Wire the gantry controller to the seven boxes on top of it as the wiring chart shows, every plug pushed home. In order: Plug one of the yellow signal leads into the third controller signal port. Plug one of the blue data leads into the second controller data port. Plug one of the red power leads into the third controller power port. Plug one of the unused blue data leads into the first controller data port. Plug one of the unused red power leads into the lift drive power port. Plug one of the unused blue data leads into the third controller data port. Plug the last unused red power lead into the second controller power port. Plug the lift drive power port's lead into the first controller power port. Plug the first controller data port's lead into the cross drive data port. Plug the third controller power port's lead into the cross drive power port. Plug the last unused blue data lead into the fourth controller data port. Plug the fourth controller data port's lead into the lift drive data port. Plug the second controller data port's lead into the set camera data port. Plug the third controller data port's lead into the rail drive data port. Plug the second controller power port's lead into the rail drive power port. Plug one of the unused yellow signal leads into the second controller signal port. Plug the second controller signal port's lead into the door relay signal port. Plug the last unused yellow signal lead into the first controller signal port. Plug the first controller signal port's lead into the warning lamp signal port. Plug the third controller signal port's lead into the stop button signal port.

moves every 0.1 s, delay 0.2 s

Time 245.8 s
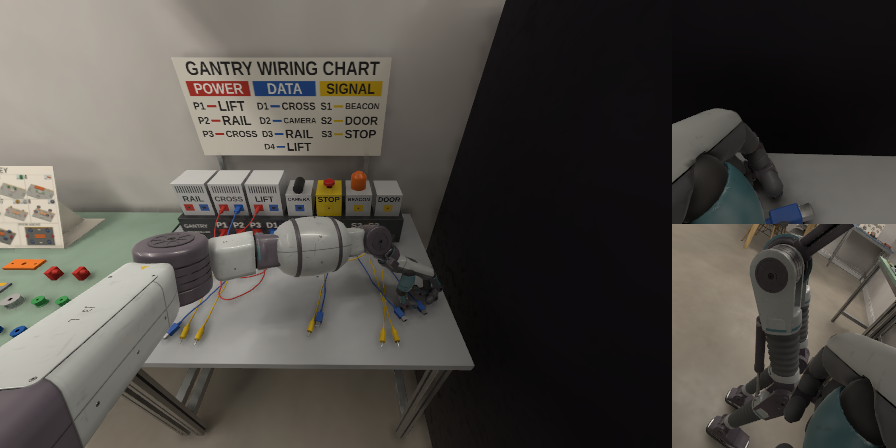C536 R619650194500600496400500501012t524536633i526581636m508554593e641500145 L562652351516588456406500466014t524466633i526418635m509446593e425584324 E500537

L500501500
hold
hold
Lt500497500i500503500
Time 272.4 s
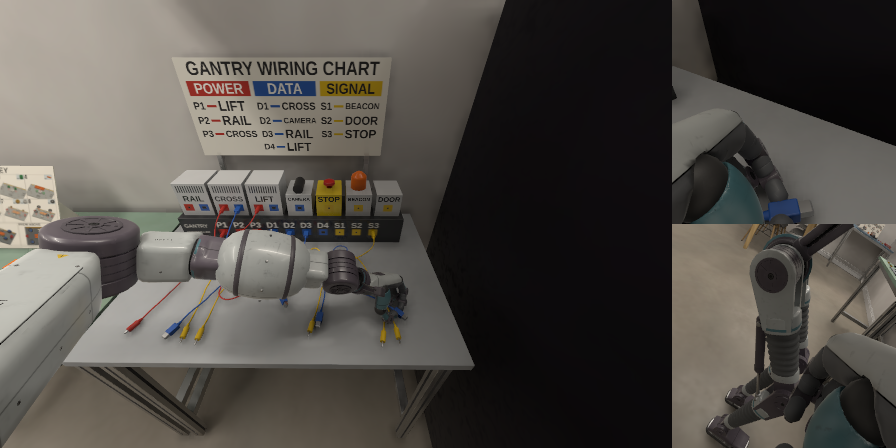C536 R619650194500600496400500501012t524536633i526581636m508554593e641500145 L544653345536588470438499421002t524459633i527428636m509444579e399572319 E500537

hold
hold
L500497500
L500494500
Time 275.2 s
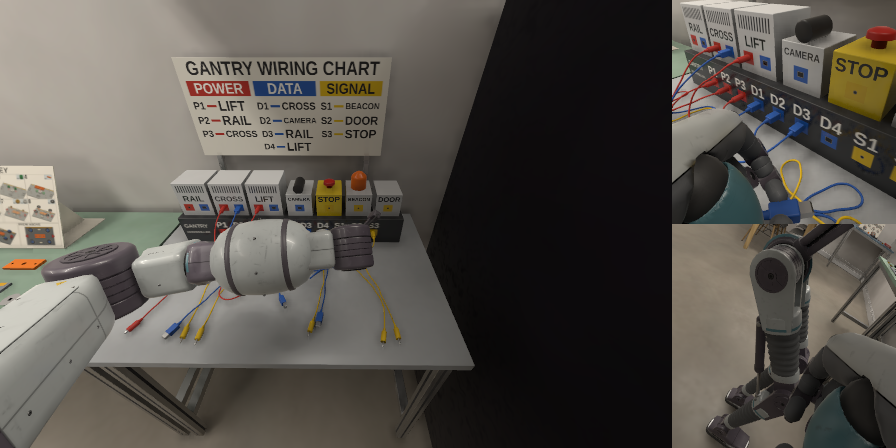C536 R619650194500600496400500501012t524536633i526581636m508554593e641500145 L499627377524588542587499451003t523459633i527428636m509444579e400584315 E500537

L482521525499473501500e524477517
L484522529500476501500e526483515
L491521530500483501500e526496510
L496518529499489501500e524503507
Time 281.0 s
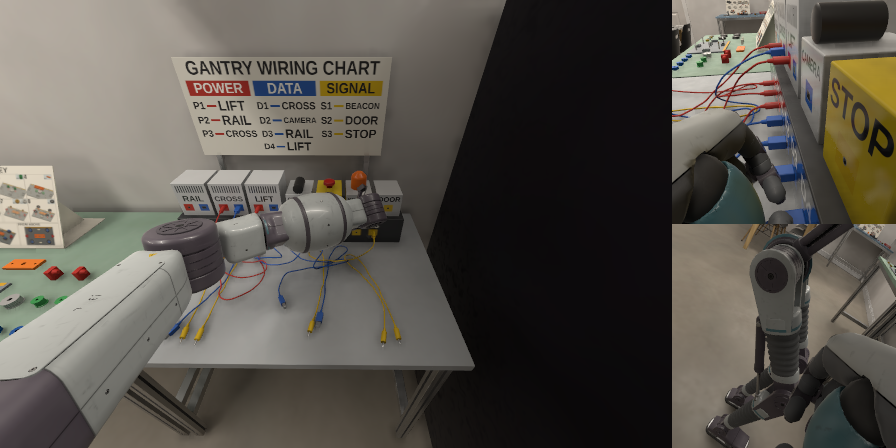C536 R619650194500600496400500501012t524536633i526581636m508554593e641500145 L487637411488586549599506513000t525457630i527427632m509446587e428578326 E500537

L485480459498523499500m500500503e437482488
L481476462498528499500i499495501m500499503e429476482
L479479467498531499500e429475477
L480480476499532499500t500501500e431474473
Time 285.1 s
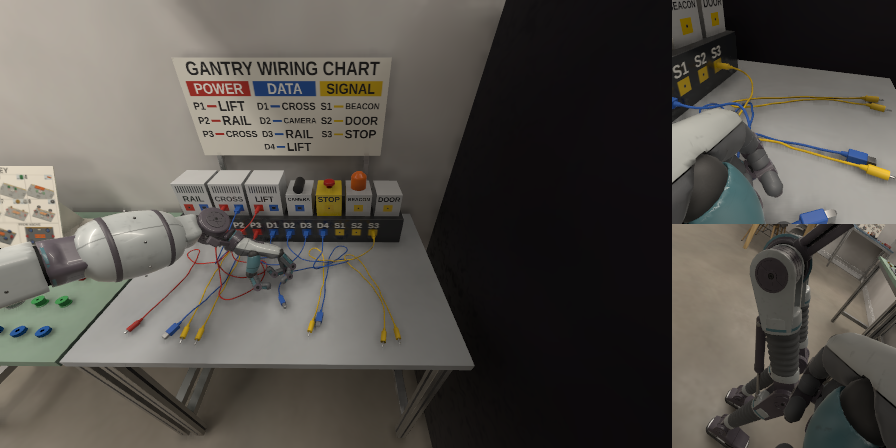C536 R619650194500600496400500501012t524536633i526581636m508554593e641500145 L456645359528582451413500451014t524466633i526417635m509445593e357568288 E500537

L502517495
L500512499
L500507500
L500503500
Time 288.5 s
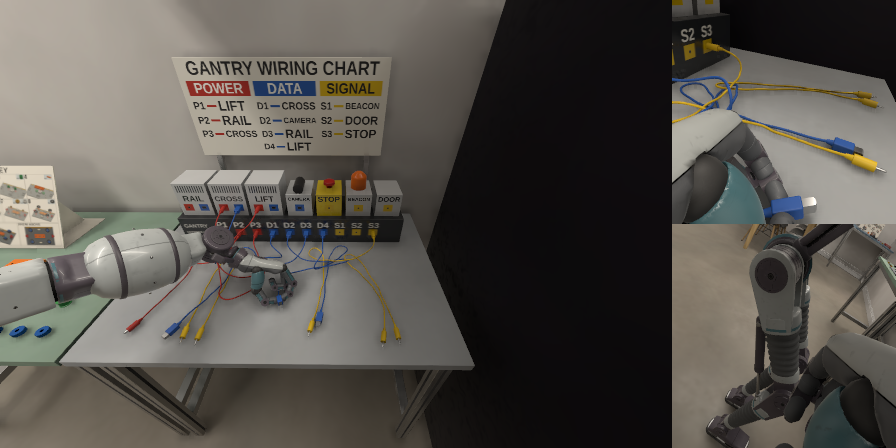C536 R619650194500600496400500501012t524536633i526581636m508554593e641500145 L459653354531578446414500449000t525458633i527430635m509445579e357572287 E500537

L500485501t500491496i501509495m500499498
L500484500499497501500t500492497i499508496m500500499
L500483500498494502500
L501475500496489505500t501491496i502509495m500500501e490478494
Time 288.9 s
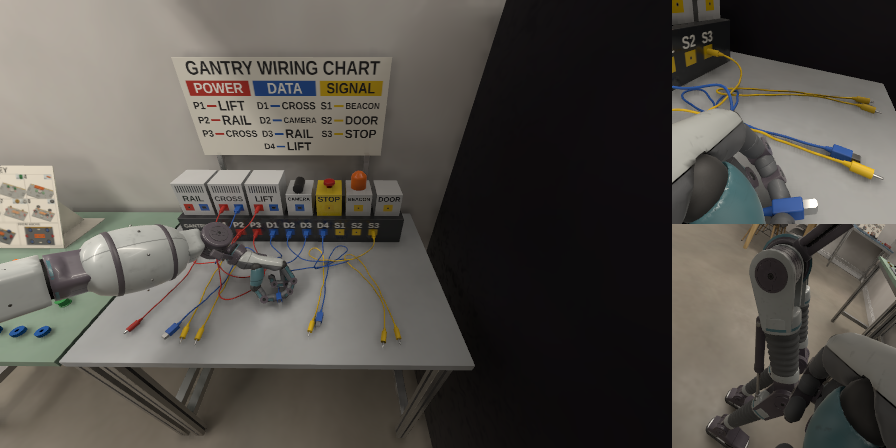C536 R619650194500600496400500501012t524536633i526581636m508554593e641500145 L459648354531578447414500449001t525458633i528430636m509444578e356570286 E500537

L501464502495484508500e487467492
L499461505494480510500t502490495i502510494e487462492
L497466506493478512500t502488494i502512493
L495473509491478514500t502486494i503513492
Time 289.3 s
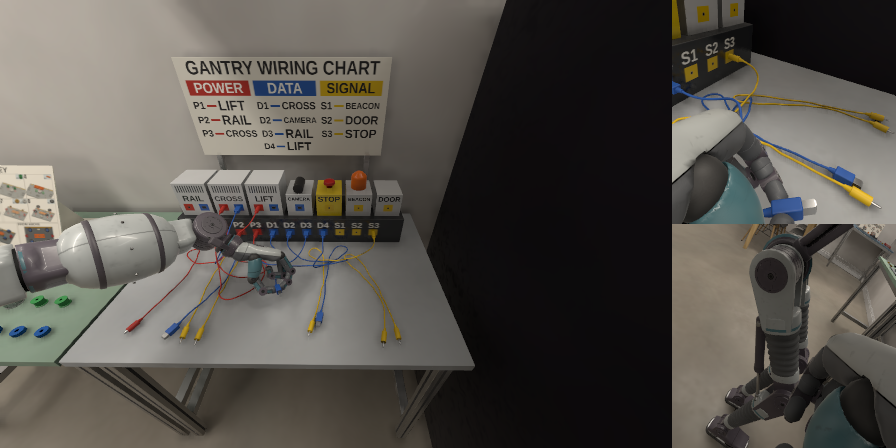C536 R619650194500600496400500501012t524536633i526581636m508554593e641500144 L459638354534578447423491437001t524459633i527430636m509444578e353562283 E500537

L495478512490479514500t502484493i503515491
L495484513489480514500t502482492i503516490
L496487514488480513500t502482491i501518489e510472513
L496489514487480512500
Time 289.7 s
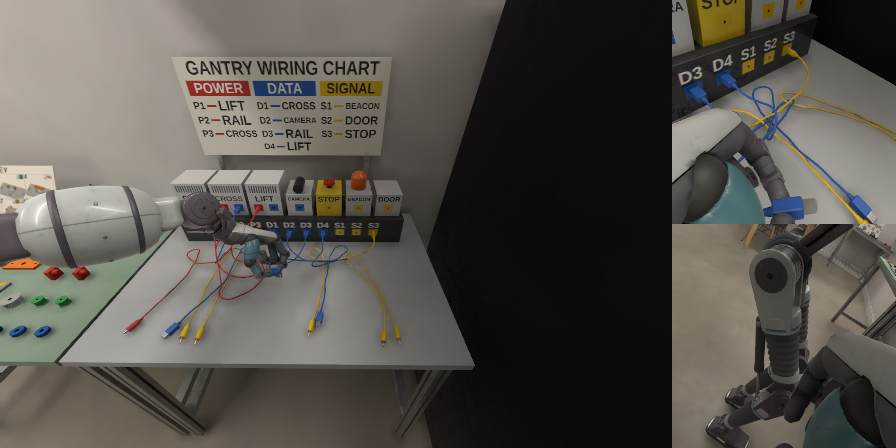C536 R619650194500600496400500501012t524536633i526581636m508554593e641499145 L457626358536578448450470419001t525458633i530430636m509444578e350548283 E500537

L495490515487480510500
L495492515486480508500
L495493515485480506500
L494495515484480504500e512490513
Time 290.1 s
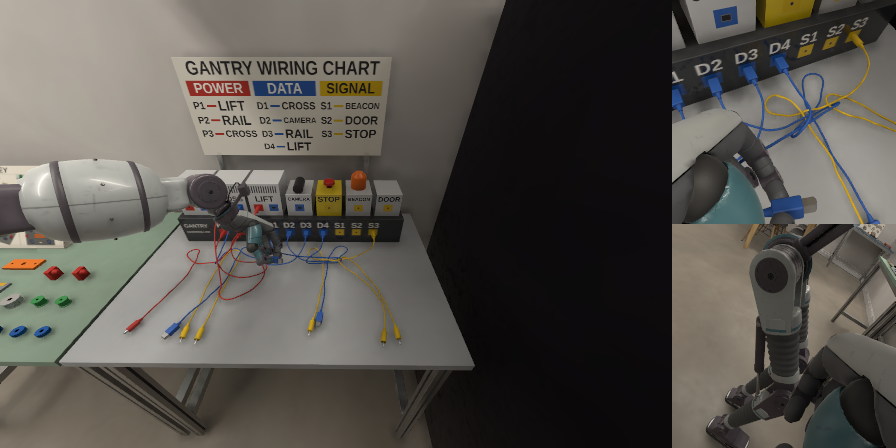C536 R619650194500600496400500501012t524536633i526581636m508554593e641500145 L455621364541573445485446417001t525458633i527430636m509444578e355537289 E500537

L494496515484479502500e510492510
L494497514485478500500t503485493i503515491
L492500513485478498500t502489495i502511494m500500499
L491503511486477497500t502487494i502512492
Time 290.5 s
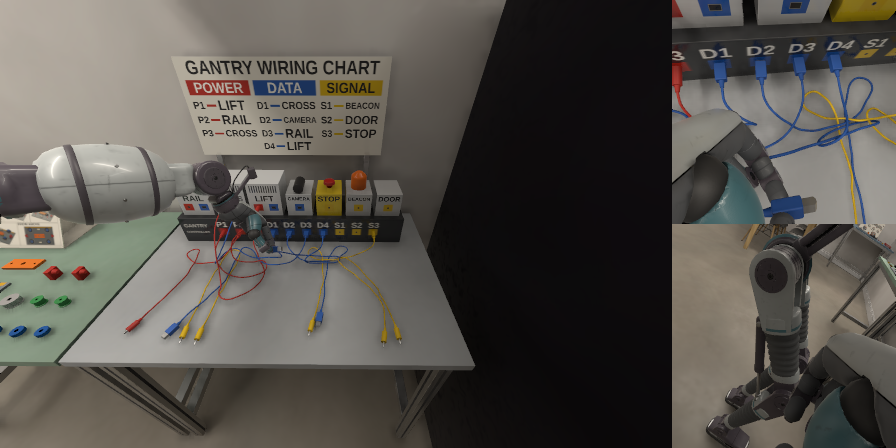C536 R619650194500600496400500501012t524536633i526581636m508554593e641500145 L454618371555561444511428432001t525458633i527430636m509444578e359534293 E500537

L492501513487476495500t502489495i502511494e497503497
L493501513488476494500t502487494i503513493m500500501
L494501513488476492500t502489495i502511494m500500501
L494501512489475491500t502487494i502513492
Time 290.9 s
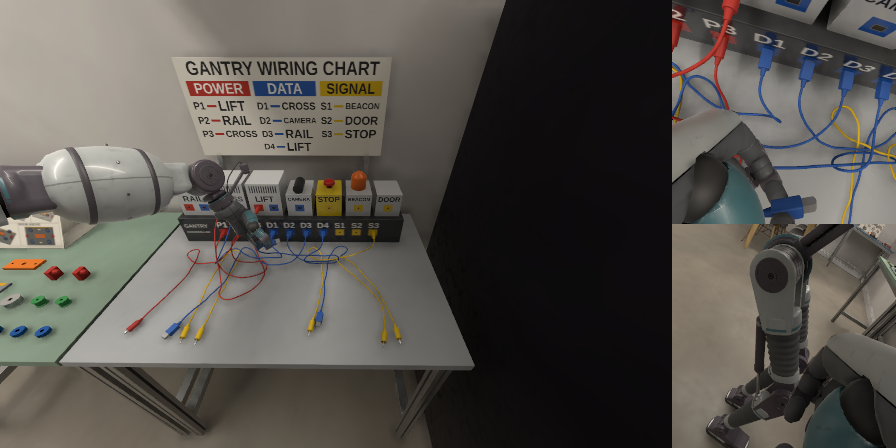C536 R619650194500600496400500501012t524536633i526581636m508554593e641500145 L451618376574549453525416452001t525458633i527430636m509444577e359536293 E500537

L494501511490475491500t502486493i502515491
L494499510491475490500t502484492i503516490e488506486
L494498510492475489500e487506484
L495499510494475488500e487507484
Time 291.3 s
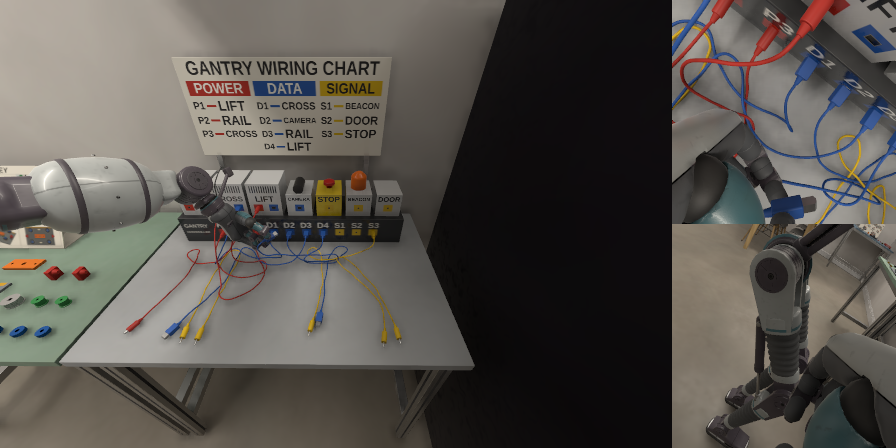C536 R619650194500600496400500501012t524536633i526581636m508554593e641500145 L449618383593530480526406479001t525458633i527430636m509444578e355541288 E500537

L495500511495475488500t502482491i498518489
L495503514495474488500
L495504518497474488500
L497505524499478491500t503482491
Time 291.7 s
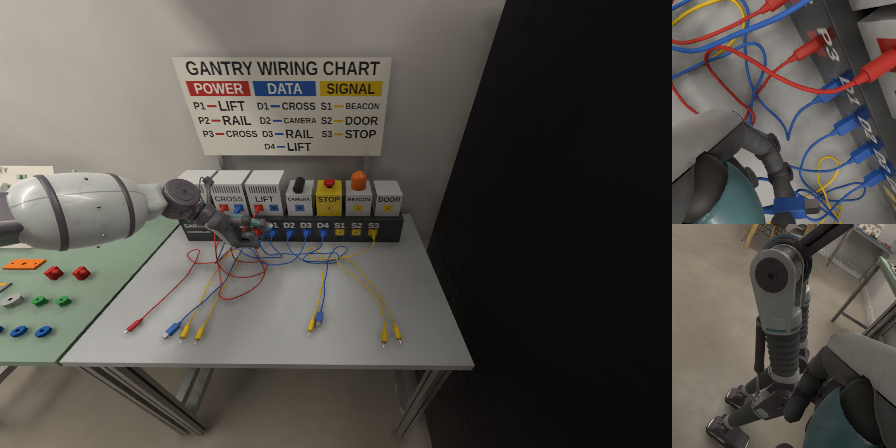C536 R619650194500600496400500501012t524536633i526581636m508554593e641500145 L448617389598513513514401495001t525458633i532430636m509444578e350544282 E500537

L500505529500484495500e505503507
L502504531500490498500e512501517
L502504529500494499500e512502516
L502502526t503483491i501517489e512507515
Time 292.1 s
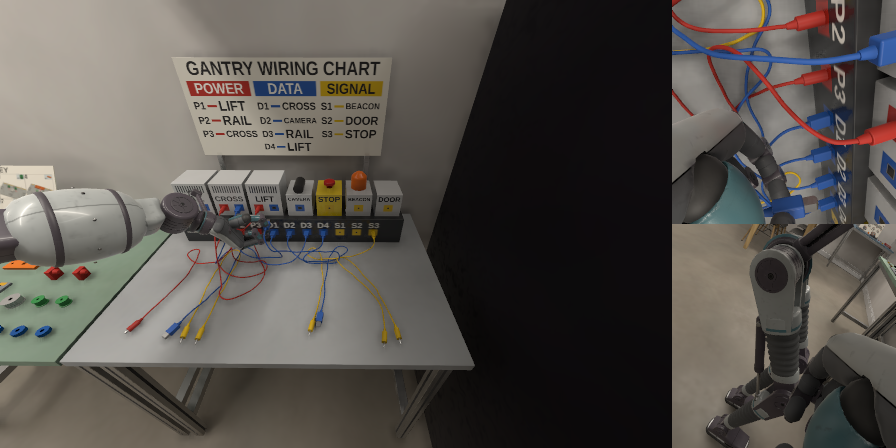C536 R619650194500600496400500501012t524536633i526581636m508554593e641500145 L446618401592503540504400500000t525458633i530430636m509444578e351546284 E500537

L500502521500498500500e509511511
L500501514t504482491e506509507
L500501508
L501499504i503516490
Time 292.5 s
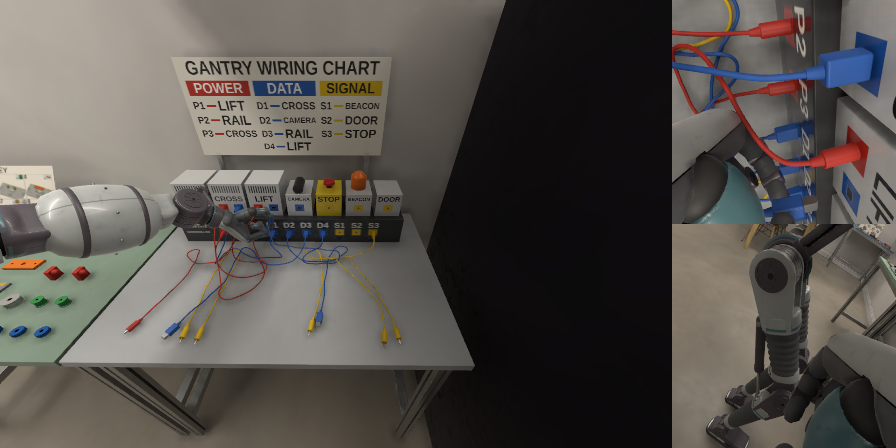C536 R619650193500600496400500501012t524536633i526581636m508554593e641500145 L447619410590503543503400500001t525458633i528430636m509444578e354549288 E500537

Lt503487494i502513493m500500499
Lt502491496i502509495
Lt501492497i501508496
hold
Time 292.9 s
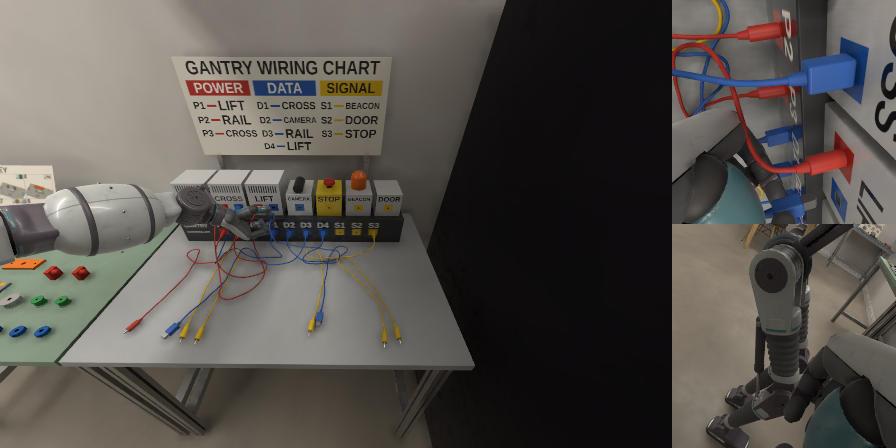C536 R619650193500600496400500501012t524536633i526581636m508554593e641499145 L447619412590503544503400500001t526458633i527430636m509444578e355550289 E500537

L500498503500501500500m500500501
L499496506499502501500
L499495507499503501500
L499495507499503500500
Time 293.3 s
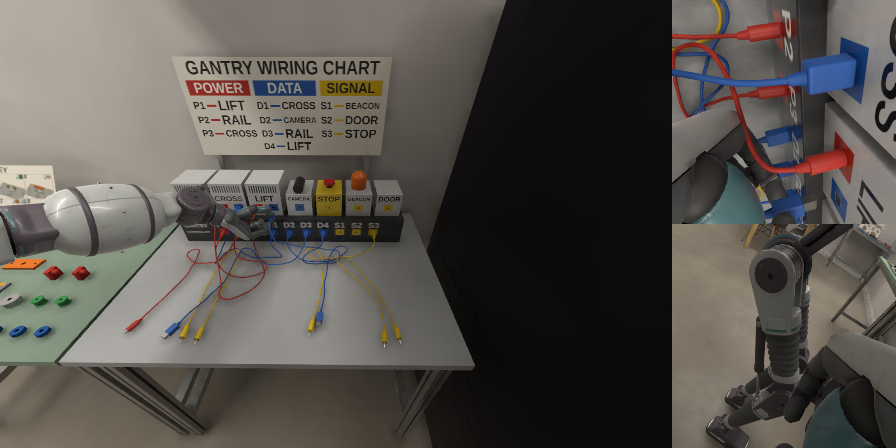C536 R619650194500600496400500501012t524536633i526581636m508554593e641499145 L447618413590503543503400500001t526458633i527430636m509444578e356550290 E500537

L500497507499502500500t502490495i502509495
L500498508t501491496i501508496
L501500507
L501501507
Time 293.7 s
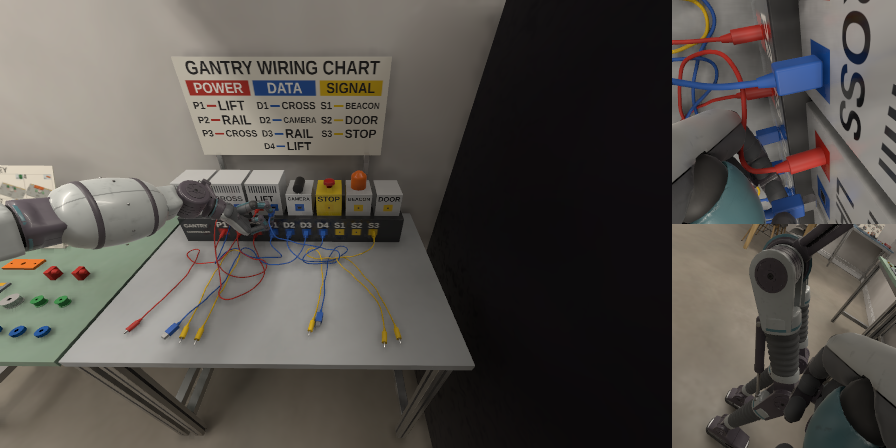C536 R619650193500600496400500501012t524536633i526581636m508554593e641499145 L446617416592504540503400502001t526458633i527430636m509444578e358551293 E500537

L501500505
Lt502490496i502510495
Lt502488494i502511493
L500500501t502486493i503513492
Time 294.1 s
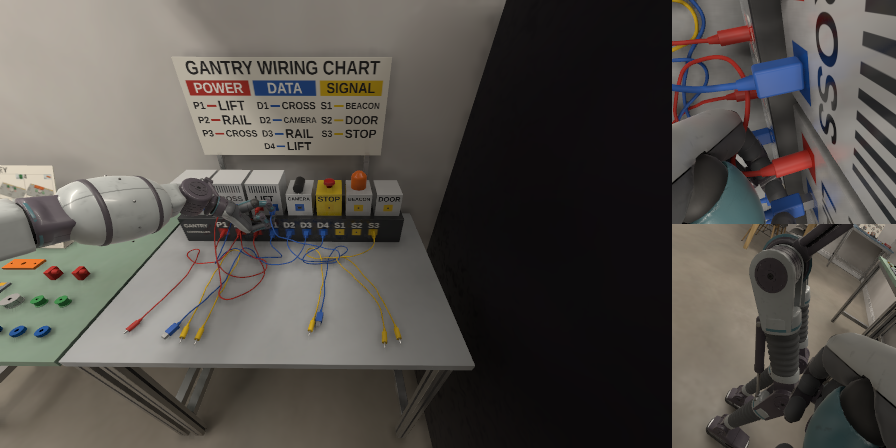C536 R619650193500600496400500501012t524536633i526581636m508554593e641499145 L446617418592504540503400502001t526458633i527430636m509444578e360551294 E500537

Lt500484492i503516490
L500500503t501482491i504518489
L500499505t500482491
L499498508
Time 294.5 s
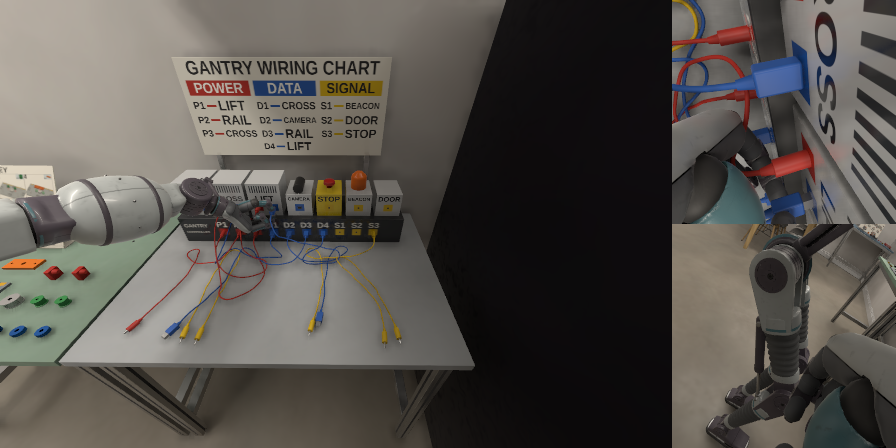C536 R619650193500600496400500501012t524536633i526581636m508554593e641499145 L447617418592504540503400502001t526458633i530430636m509444578e360551294 E500537

L500500508
L501500508
L500499509
L500499511
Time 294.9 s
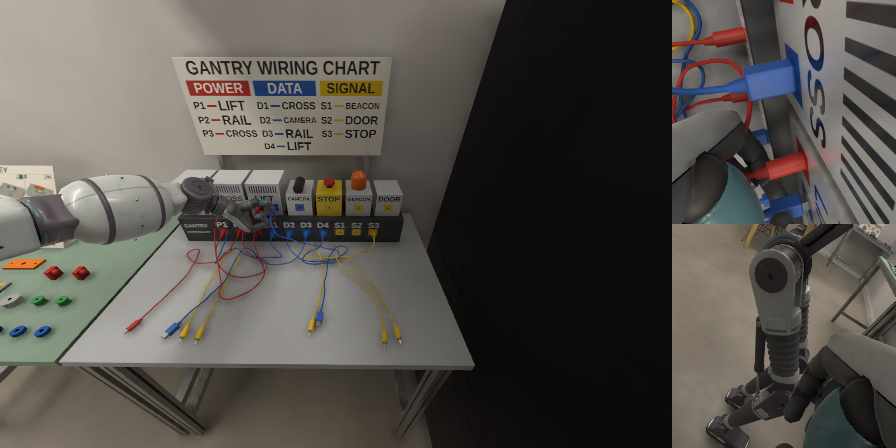C536 R619650194500600496400500501012t524536633i526581636m508554593e641500145 L446617419592504540504400503001t524458633i527429636m509444578e361552295 E500537

L500499513501500500500
L500499515501500500500
L500503503500500500500
hold
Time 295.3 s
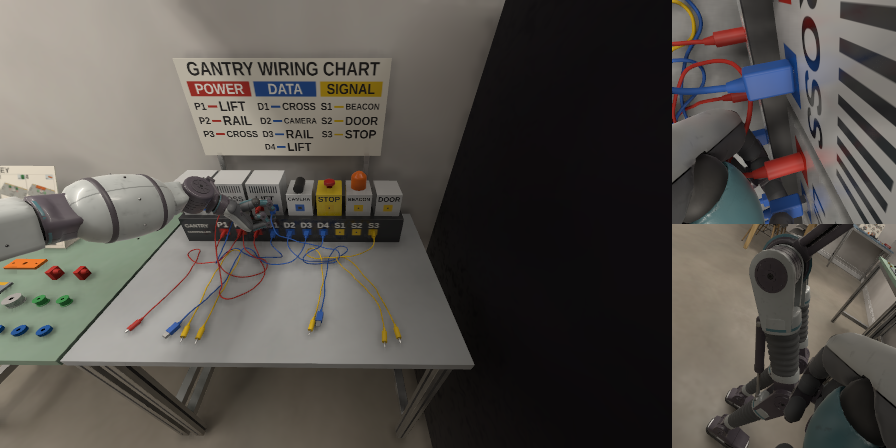C536 R619650194500600497400500501012t524536633i526581636m508554593e641500146 L446617420591505540504400504001t524458633i527429636m509444578e361552297 E500537

hold
hold
hold
hold
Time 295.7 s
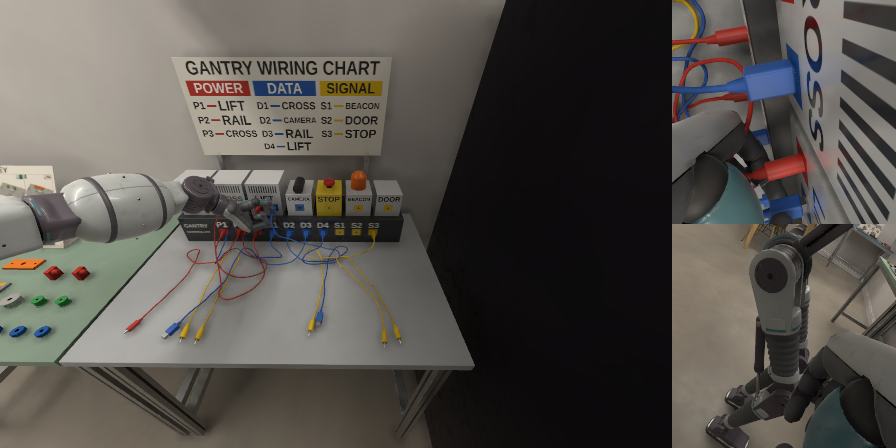C536 R619650194500600496400500501012t524536633i526581636m508554593e641500145 L446617420591505541504400505001t524458633i527430636m509444578e361551296 E500537

L500502502t502487494i503514492
L500501501t501495498i501505498
Lt500501500i500499500
hold
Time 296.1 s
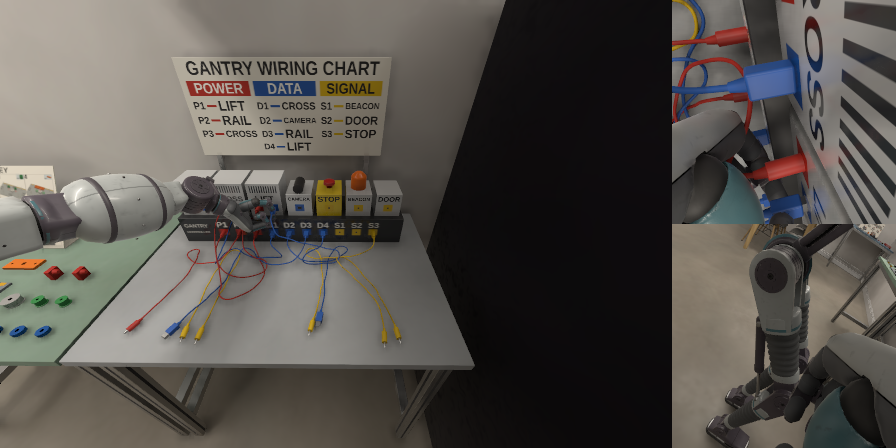C536 R619650194500600496400500501012t524536633i526581636m508554593e641500145 L446617419591505541504400505001t525458633i527430636m509444578e361551295 E500537

Lt500501500i500499500
L500501501i500499500
L500501498t500503500i500496500
L500501494t500506501i499491500m500501504
L500501490t500507501i499490499m500502509
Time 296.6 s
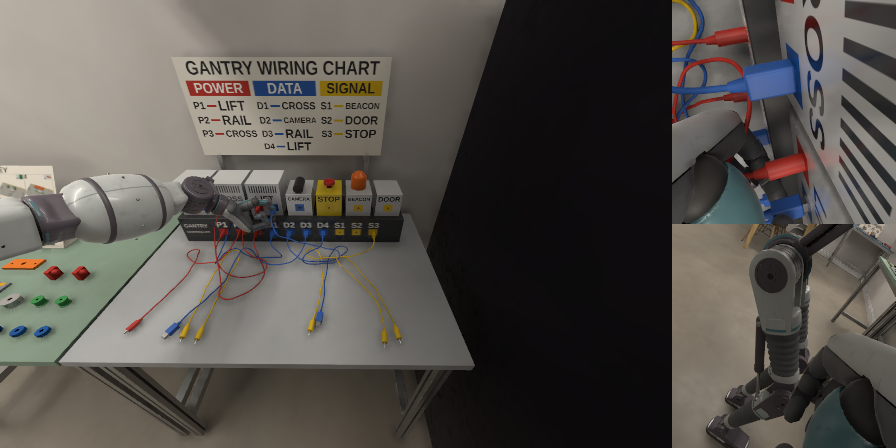C536 R619650193500600496400500501012t524536633i526581636m508554593e641499145 L446617419591505541504400504005t525461633i527428636m509444578e360551295 E500537

L500500489t499503500i499495499m500502509
L499500493t500499500m500501509
L500500497t500497499i500502500m500500506
Lt500497500
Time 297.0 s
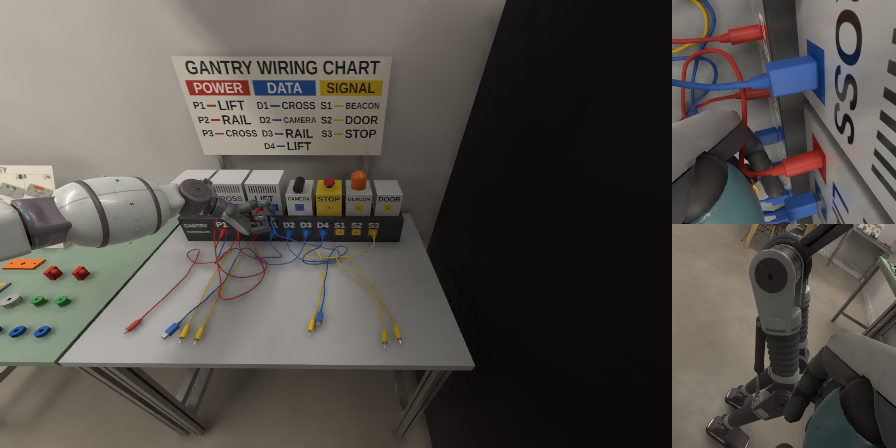C536 R619650193500600496400500501012t524536633i526581636m508554593e641499145 L446618415591505541504400504013t524466634i526419635m509446587e358551293 E500537

Lt500497500i500503501m500499502
Lt500496500i501505500
Lm500500501
Li501505500
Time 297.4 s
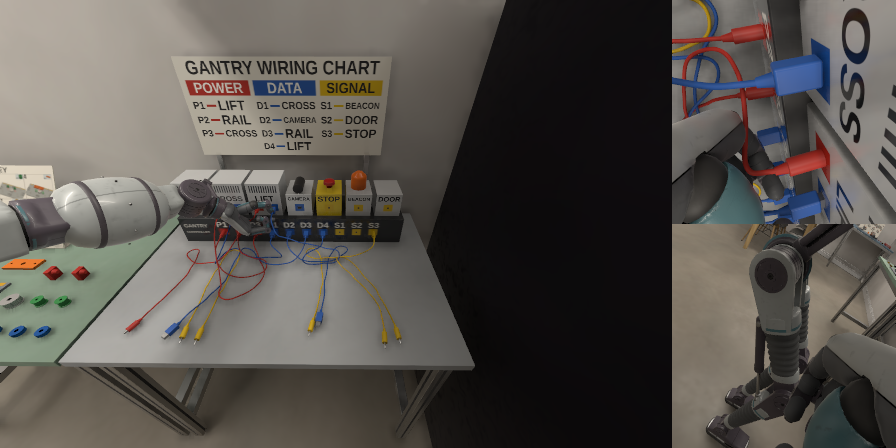C536 R619650193500600496400500501012t524536633i526581636m508554593e641499144 L446618415591505540504400504008t524462633i526423636m509445592e358551292 E500537

Lt500497500i500505500
Lt500497500i500505500
Lt500497500i501505500
Lt500499500i501505500
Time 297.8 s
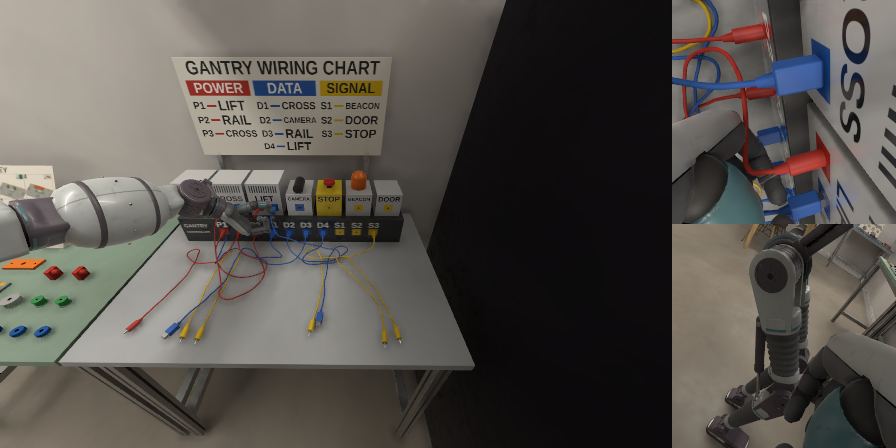C536 R619650193500600496400500501012t524536633i526581636m508554593e641499145 L446618415591505540504400504001t524459633i527429635m509446593e358551292 E500537

Lt500501500i501505500
Lt500496498i500504498m500500499
Lt501488494i501509494m500500496
Lt502481490i503514489
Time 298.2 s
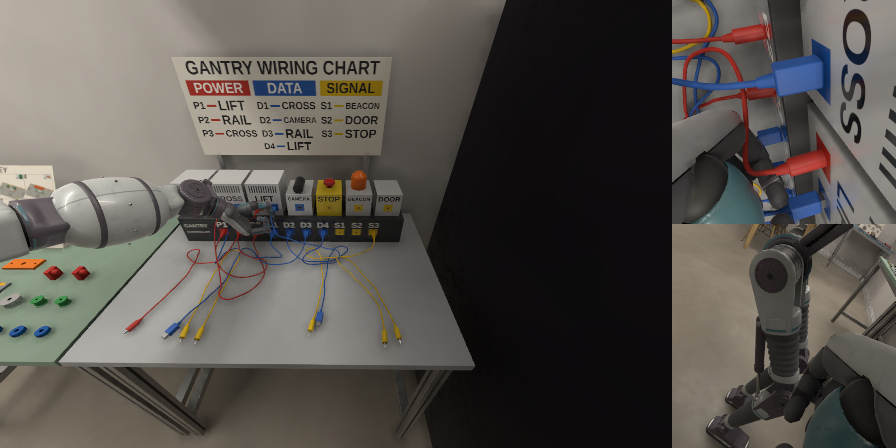C536 R619650193500600496400500501012t524536633i526581636m508554593e641499145 L446618415591505540504400504000t524459634i528433636m509446593e358551292 E500537

Lt503481490m500500496
Lt503479490i504517489m500500496
Lm500500496
Lm500500496
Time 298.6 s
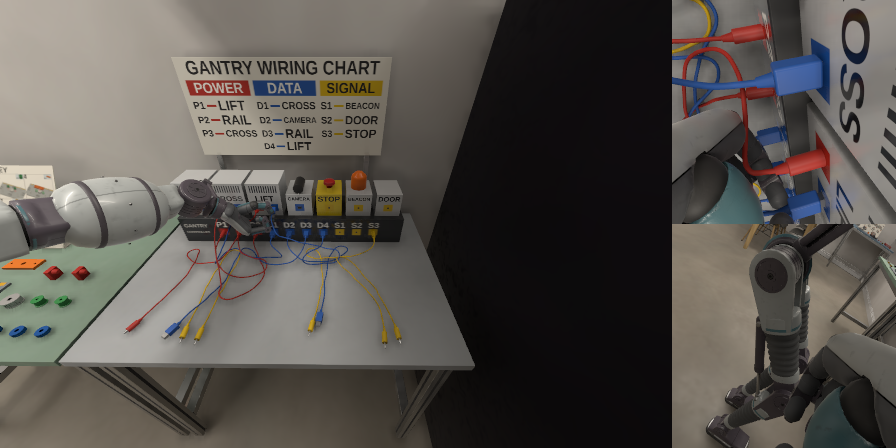C536 R619650193500600496400500501012t524536633i526581636m508554593e641499145 L446618415591505540504400504000t524458634i527432636m509446588e358551292 E500537

Li504518488m500500496
hold
Lm500500496
hold
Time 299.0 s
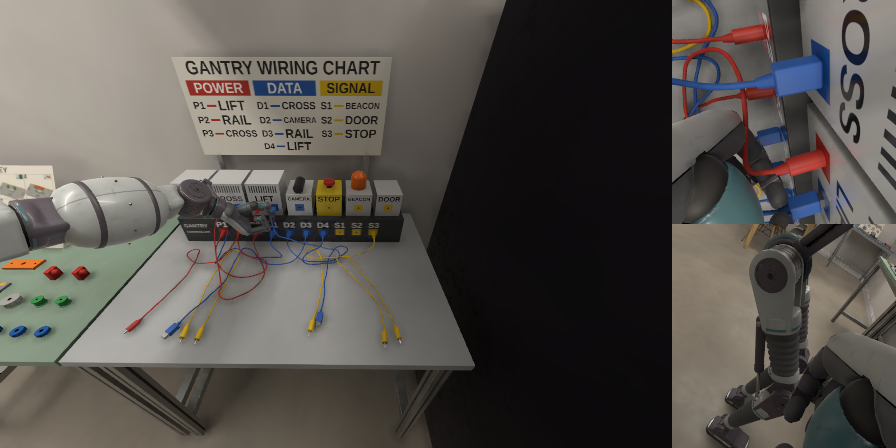C536 R619650193500600496400500501012t524536633i526581636m508554593e641499145 L446618415591505540504400504000t524457634i527432636m509445583e358551292 E500537

hold
L500500501m500499498
L500500503
L500500505
L500500507
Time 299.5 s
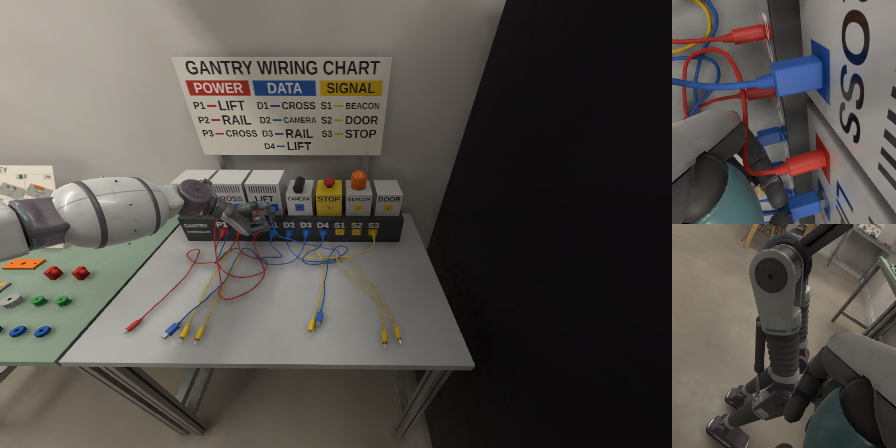C536 R619650193500600496400500501012t524536633i526581636m508554593e641499145 L446618415591505540504400504000t524457634i527432636m509445580e358551292 E500537

L500500509
L500500511
L499500512
L499499514
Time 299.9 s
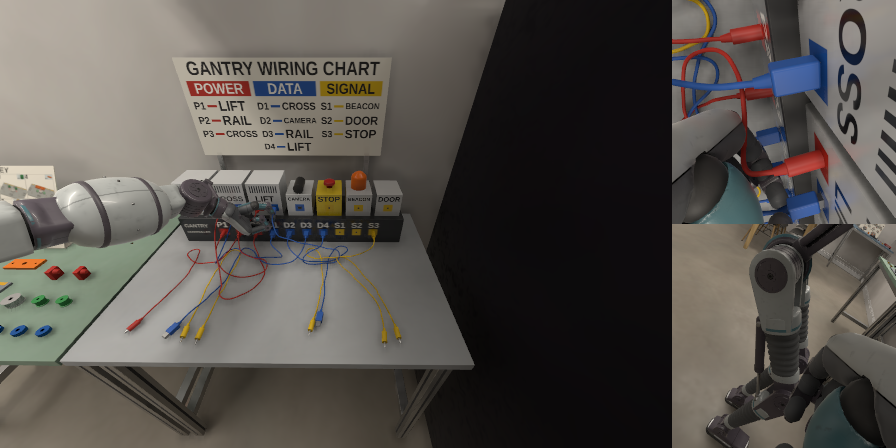C536 R619650194500600496400500501012t524536633i526581636m508554593e641500145 L446618417591505540504400504000t522457634i527431636m509444579e359552294 E500537

L500499515
L500499517
L500499518
L500499518
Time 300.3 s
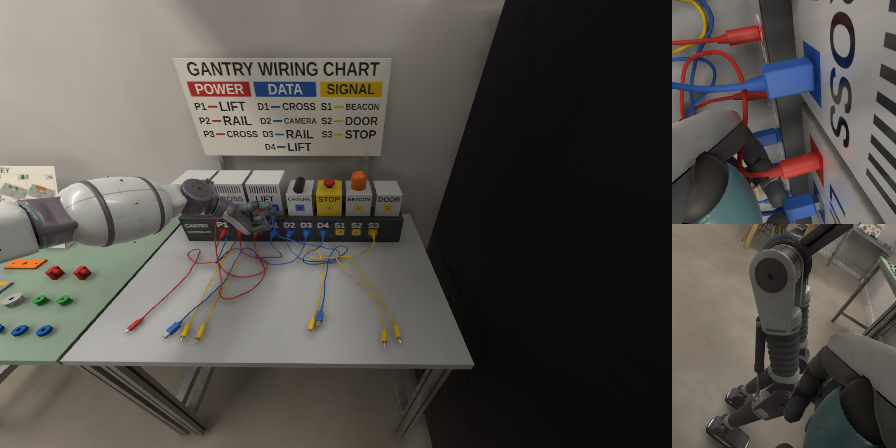C536 R619650194500600497400500501012t524536633i526581636m508554593e641500146 L446618418591505540504400505000t520457634i527431637m509444579e360552295 E500537

L500500516
hold
hold
hold
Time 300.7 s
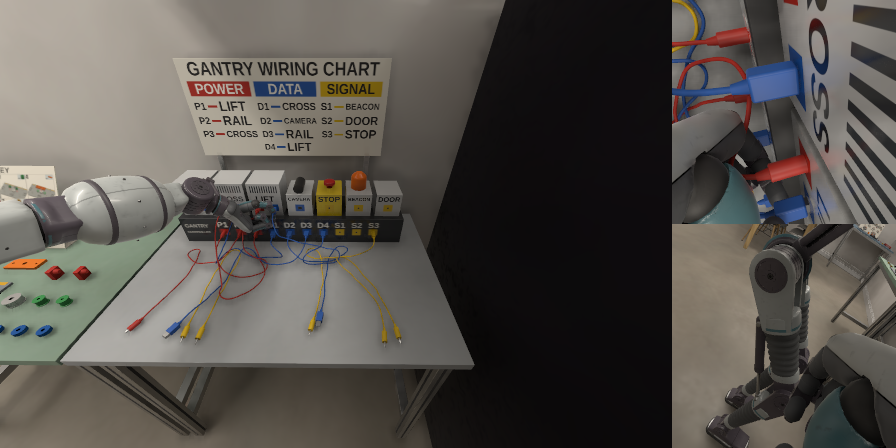C536 R619650194500600497400500501012t524536633i526581636m508554593e641500146 L446618420591505540503400504000t516457633i527430637m509444579e361553296 E500537

L500500508t508484493i503516491
L500500504t503494498i501506497
Lt499500500i499500500
L500500507501500500500t497501500i497499500
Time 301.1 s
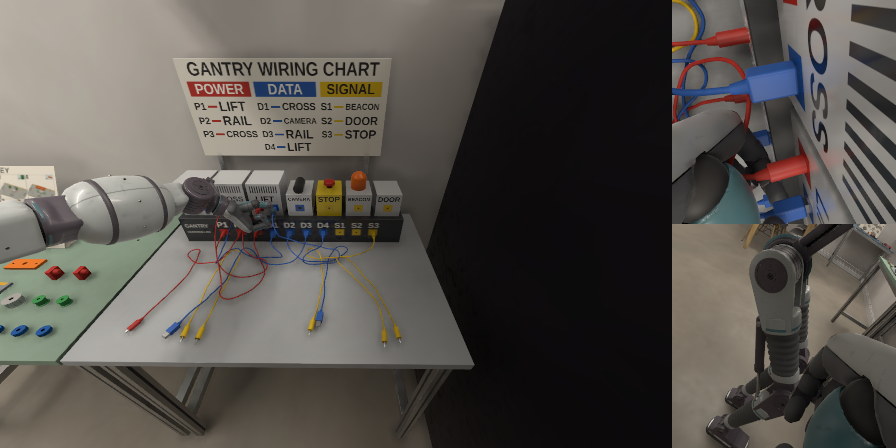C536 R619650194500600497400500501012t524536633i526581636m508554593e641500146 L446618420591505541504400504000t517457633i528430637m509444579e361553296 E500537

L501500505i499499500
Lt502502500i500498500
L501499501t502503500i500496500
L501499498t504507500i499491499m500501504
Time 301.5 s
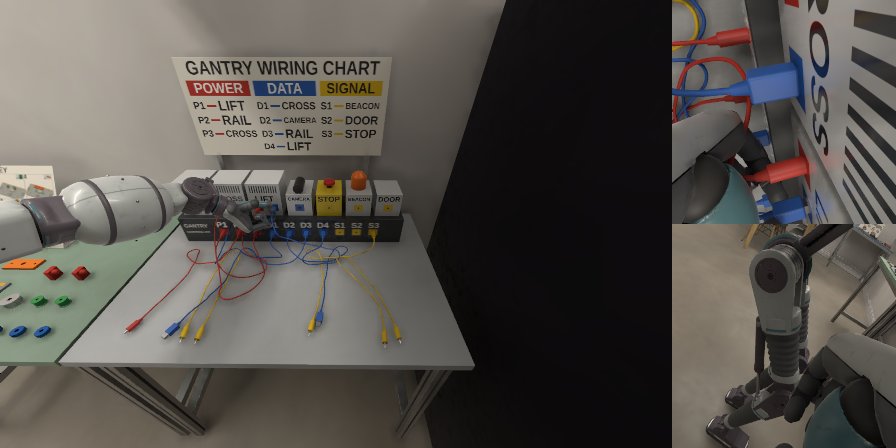C536 R619650194500600496400500501012t524536633i526581636m508554593e641500145 L446618419591505541503400505001t514459633i527429637m509444579e360553295 E500537

L501500496t507507500i499489498m500500507
L500500495t506503500m500500507
L500499496t505499500i500498499m500500508
Lt502497500i500502500m500500507
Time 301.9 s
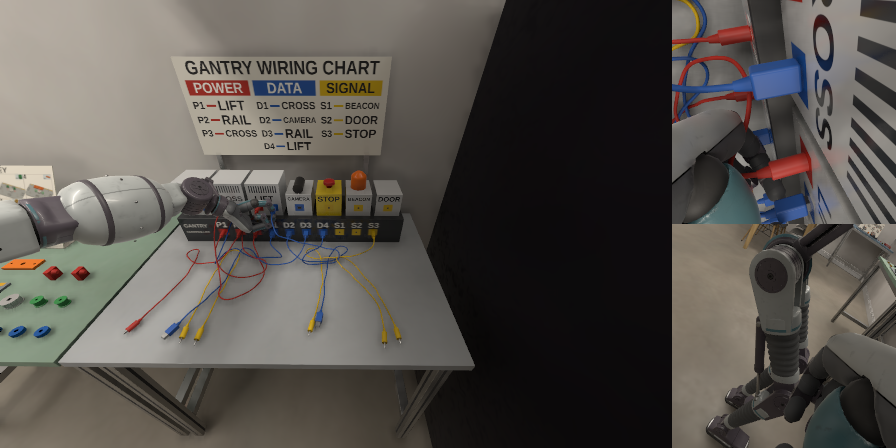C536 R619650193500600496400500501012t524536633i526581636m508554593e641499144 L446617418591505541503400504011t519465633i526421636m509445582e360552294 E500537

Li500503501m500501506
Lt501499500i500500501
Lt500497500i500503500
Lt501497500i501505500
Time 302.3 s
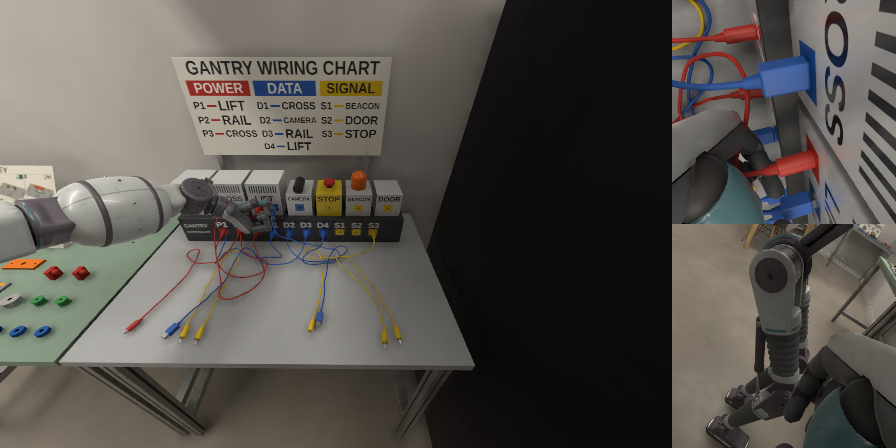C536 R619650193500600496400500501012t524536633i526581636m508554593e641499145 L447617417591505541503400504010t523463633i526420635m509446592e359552293 E500537

Lt500497500
Lt500497500i500505500
Li500505500
Lt500497500i500505500
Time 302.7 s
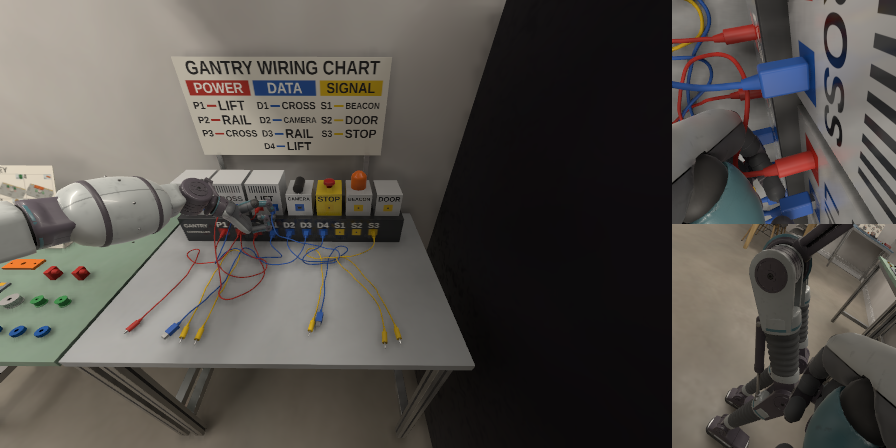C536 R619650193500600496400500501012t524536633i526581636m508554593e641499145 L446617417591505541503400504005t524460633i527425635m509446592e359552293 E500537

Lt500502500i500505500
Lt501498498i501503498
Lt502491495i502509494m500500497
Lt502483492i503514491m500501496
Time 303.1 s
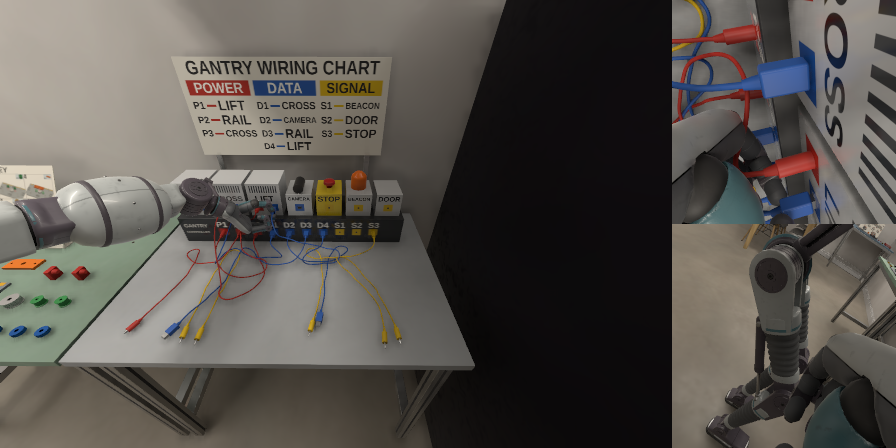C536 R619650193500600496400500501012t524536633i526581636m508554593e641499145 L446617417591505541503400504002t524460633i527429636m509446592e359552293 E500537

Lt502483492i503515491
Lt502482492i503516491m500500496
Lm500500496
Lm500500496
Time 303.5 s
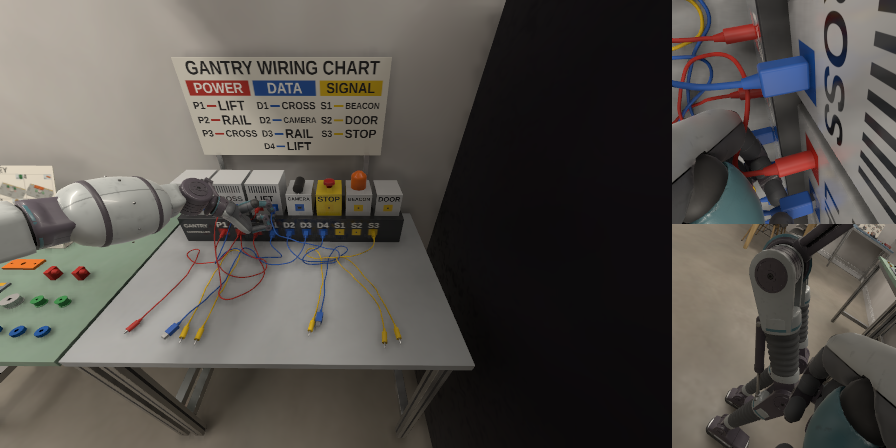C536 R619650193500600496400500501012t524536633i526581636m508554593e641499145 L447617417591505541503400504000t524458632i527430635m509447589e359552293 E500537

Lm500500496
hold
Li501517490m500500496
hold
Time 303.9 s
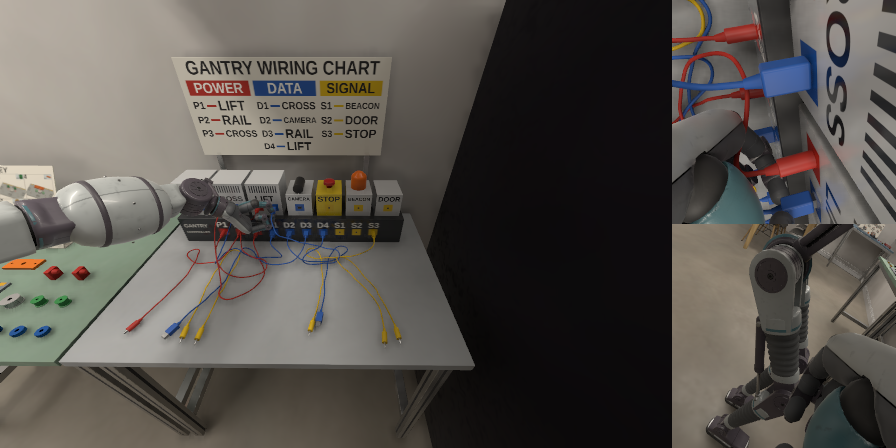C536 R619650194500600496400500501012t524536633i526581636m508554593e641499145 L447617417591504541503400504000t525457633i530429635m509446584e359552293 E500537

hold
Lt503485493i503514492m500499498
Lt503484492i503515491
Li503516491m500498499
Lm500498499
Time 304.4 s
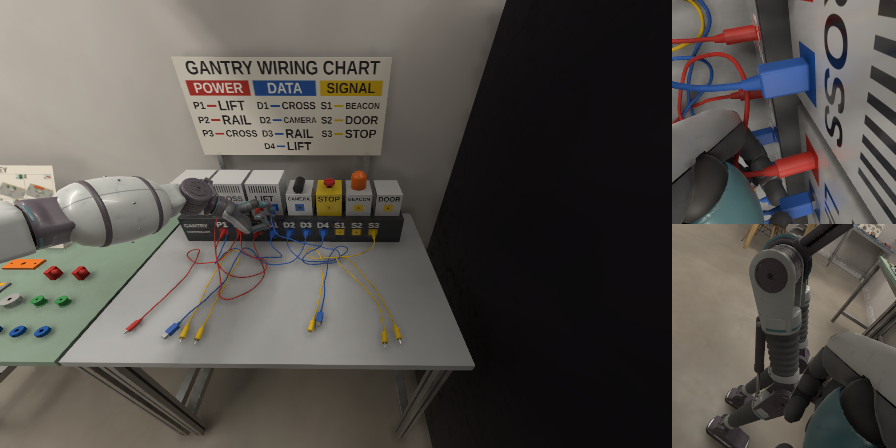C536 R619650193500600496400500501012t524536633i526581636m508554593e641499145 L446617417591505541503400504000t524457633i527429635m509446580e359552293 E500537

L500500502t502483491i503517490
L499500505
L499500507
L500500507
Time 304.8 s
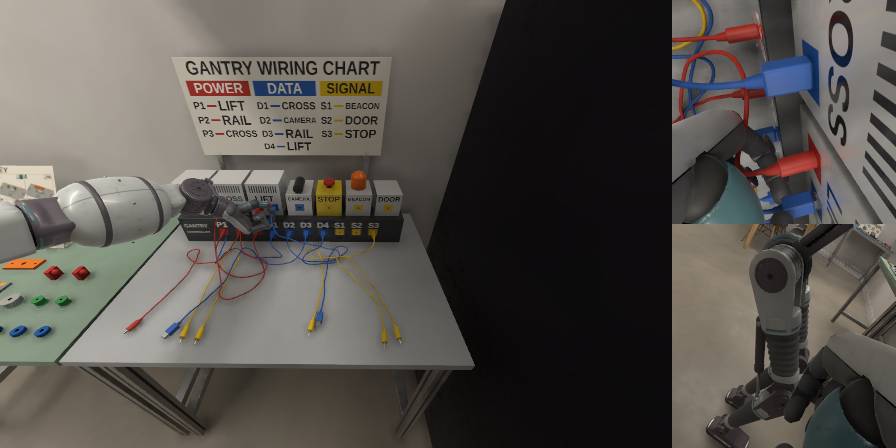C536 R619650194500600496400500501012t524536633i526581636m508554593e641500145 L446617418591505541503400505000t524457633i529429635m509444578e359552294 E500537

L500499509
L500500510
L500500510
L500500512
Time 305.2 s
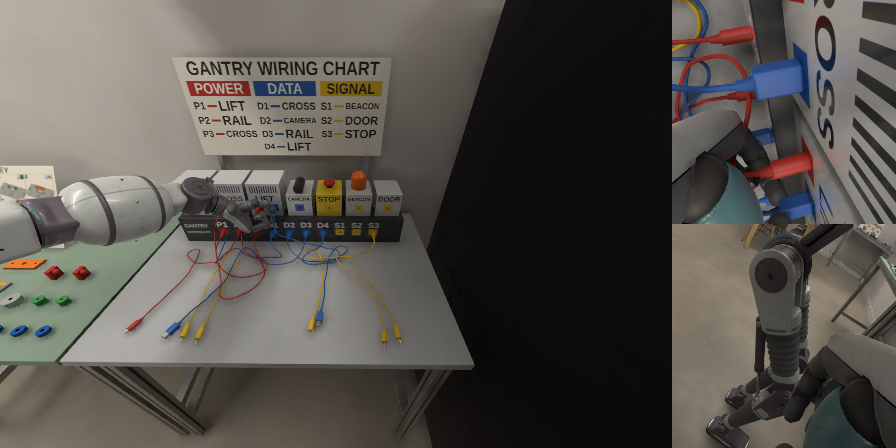C536 R619650194500600496400500501012t524536633i526581636m508554593e641500145 L446617419591505541503400505000t522457633i527429635m509444578e360553295 E500537

L500500513
L501500514
L501500515
L501500516
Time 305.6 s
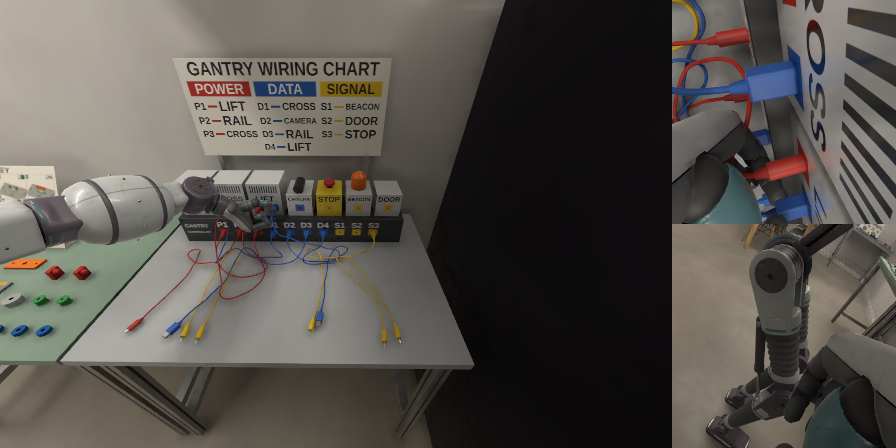C536 R619650194500600497400500501012t524536633i526581636m508554593e641500146 L446617420591505541503400505001t519457632i527429635m509444578e361553296 E500537

L500503503500500500500
hold
hold
hold
